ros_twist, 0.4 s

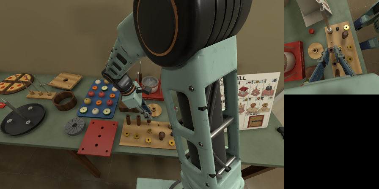R 373 135 112, 2 -47 -88, -100 -3 0, 21. Base. Head 4 46. Camera 0 141 637, 69 5 -72, 7 -100 0

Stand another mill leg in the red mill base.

twist: {linear: {x: 0.075, y: -0.016, z: 0.137}, angular: {x: 0.00, y: 0.00, z: 0.43}}
gripper: {position: 0.010}
cmd_vel: {linear: {x: 0.000, y: 0.000}, angular: {z: 0.000}}
head: {pan: 0.00, tilt: 0.00}
